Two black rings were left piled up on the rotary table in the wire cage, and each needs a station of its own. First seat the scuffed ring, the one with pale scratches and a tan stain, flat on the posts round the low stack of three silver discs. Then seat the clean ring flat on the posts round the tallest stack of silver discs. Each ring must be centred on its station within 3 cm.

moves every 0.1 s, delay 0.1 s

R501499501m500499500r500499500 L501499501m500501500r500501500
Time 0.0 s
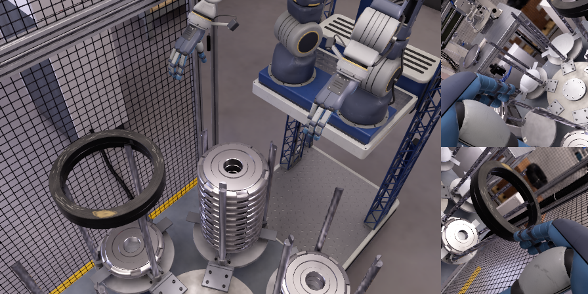C549 R483683482500600500430500428080t513490603i518589604m503589605r489590602e564597531 L561669416500600500570500572081t513510603i518411604m503411605r489410602e625599496

R497500498499502500500 L496501500500502500500
R490502495498505500500t500501500i500499500 L487505499500505500500t500499500i500501500
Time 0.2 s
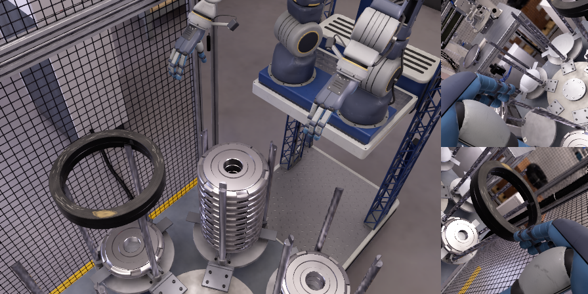C549 R483683482500600500430500429080t513490603i518589604m503589605r489589602e564597531 L561669416500600500570500572081t513510603i518411604m503411605r489410602e625599496

R481505490498509500500t500504501i500498501m500499500r500499500 L477509498499510500500t500496501i500502501m500501500r500502500
R473507485497512499500t500514503i500492502m500496500r500497500 L468512497499514500500t500486503i500508502m500504500r500503500
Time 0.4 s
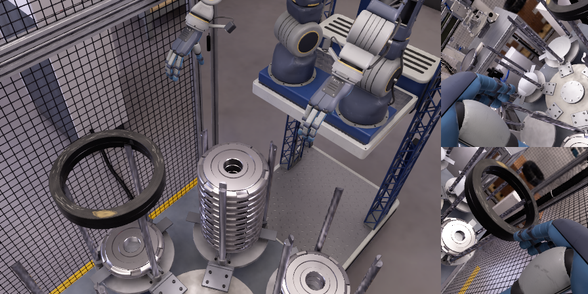C549 R480684480500600499427499432080t513490603i518588605m503589605r489589602e562597530 L557670415500600500573500568081t513510603i518412604m503411605r489411602e624598494

R468508482496515499500t500502501i500498501m500497500 L461515497499516500500t500498501i500502501m500503500
R466509481495516500500t500501500i500498500m500499500r500499500 L457516496499517500500t500499500i500502500m500501500
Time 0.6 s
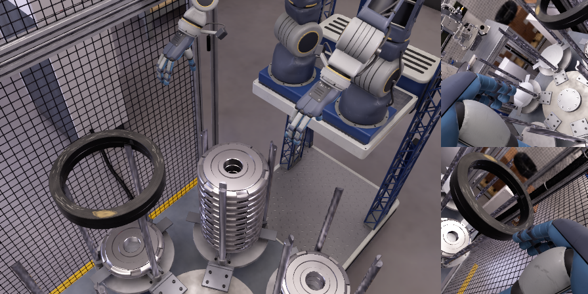C549 R473686477501600496420498440076t513497605i518584606m503587605r490587602e556597527 L549673414500600499581500559077t513503605i518416606m503413605r490413602e621597489

R465509481495516500500t500499500m500499500r500498500 L457517496499517500500t500501500m500501500r500502500
R464509480495517499500t500509501i500495501m500498500r500496500 L457517496499518501500t500491501i500505501m500502500r500504500
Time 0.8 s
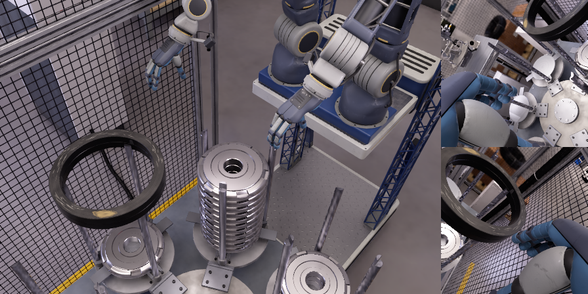C549 R466688472501600493414497450078t512495605i518584606m503586605r490586602e549598523 L540677413501600499587500549078t512505605i518416606m503414605r490414602e614597482

R464508480495517499500t500504501i500497501 L457516496499518501500t500496501i500503501
R465508480495517500500t500519502i500488502m500493501r500496500 L457516496499518500500t500481502i500512502m500507501r500504500
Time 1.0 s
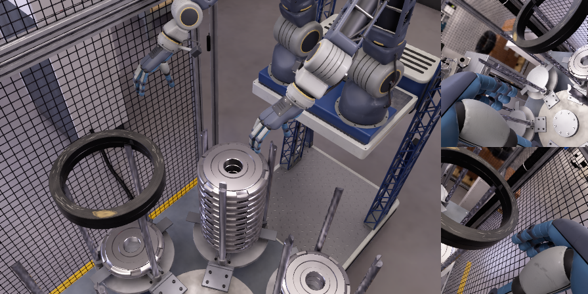C549 R458690468501599489408496461071t513500606i518582606m503585605r490584602e543600518 L530681412500600498593501537071t513500606i518418606m503415605r490416602e605597476

R465509481495517500500t500497499i500500499m500499500 L457516496499518500500t500503499i500500499m500501500
R465509481495517500500t500511500i500494500m500496500r500496500 L457517495499518501500t500489500i500506500m500504500r500504500
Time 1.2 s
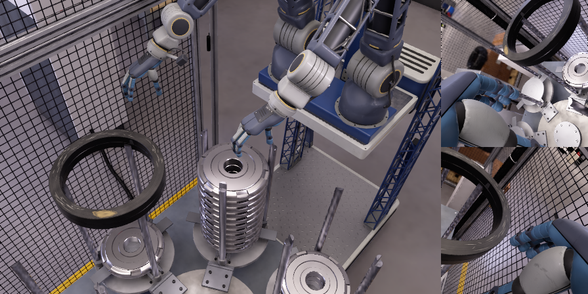C549 R450692463499599486404495473061t513506607i518577607m503582606r490582602e538603510 L521684411500600498597500524061t513494607i518423607m503418606r490418602e596599471

R465509481495517500500t500491497i500503498m500497499 L457517496500518501500t500509497i500497498m500503499
R465509480496517499500t500495498i500499499m500496500r500497500 L457516496500518500500t500505498i500501499m500504500r500503500
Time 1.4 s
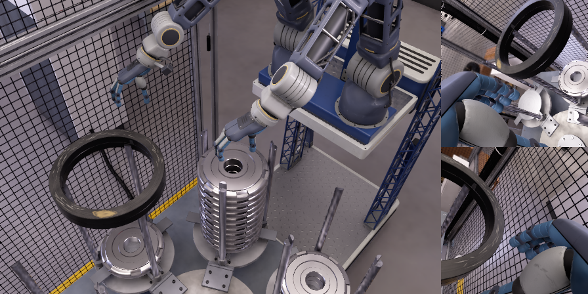C549 R442694459498598482401495485059t513507606i518577606m503581605r490580602e534607502 L511688410500600497599501511059t513493606i518423606m503419605r490420602e588602465

R465509480496516499500t500494498m500496500r500498500 L457516496499517500500t500506498m500504500r500502500
R465509480495516500500t500504500i500497500m500497500r500497500 L457516496499517501500t500496500i500503500m500503500r500503500
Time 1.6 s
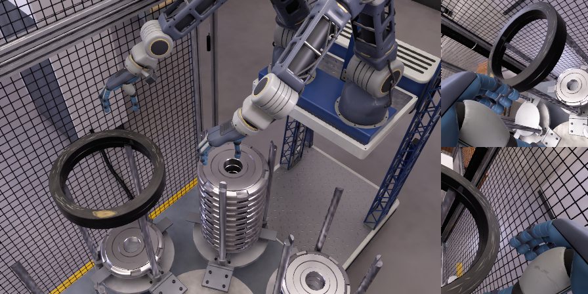C549 R434697454497598480400496498063t512502605i518577605m503578605r490578602e531612493 L502692409500600497600500498063t513498605i518423605m504422605r490422602e580606459

R464509481495517500500t501519500i500490501m500493500 L457516496499518501500t501481500i500510501m500507500
R464509480495517500500t500508500i500495500m500498500r500496500 L457517495499518500500t500492500i500505500m500502500r500504500
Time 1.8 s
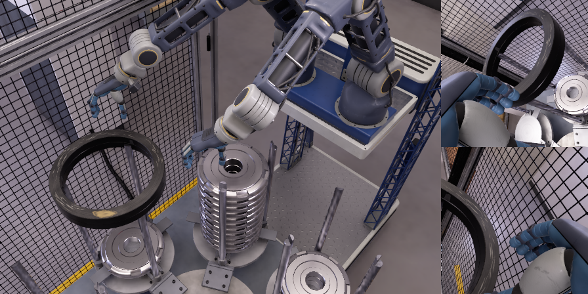C549 R427699450494597477401497510059t513504605i518575605m503576605r490577602e527619485 L492695408499600497599501485060t513496605i518425605m504424605r490423602e573611454

R464510480495516500500t501515499i500490500m500495500 L457517495499517500500t501485499i500510500m500505500
R463511479496515500500t500493499i500502499m500499500r500497500 L456518496499516501500t500507499i500498499m500501500r500503500
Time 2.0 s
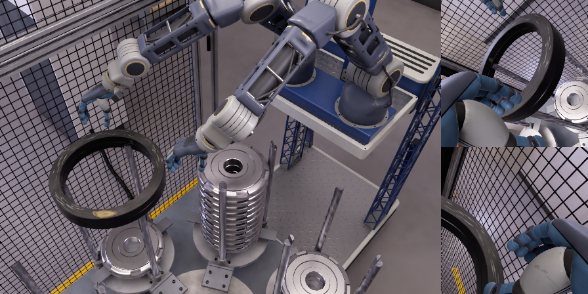C549 R419701445492596474403498522046t513513605i518570606m503573605r490575602e523627477 L483699406499600496596500472046t513487605i518430606m504427605r490425602e565618449

R463512480497512500500i500503500r500499500 L457518496499512501500i500497500r500501500
R465514480497508500500m500501500 L459518496499508500500t499510500m500499500
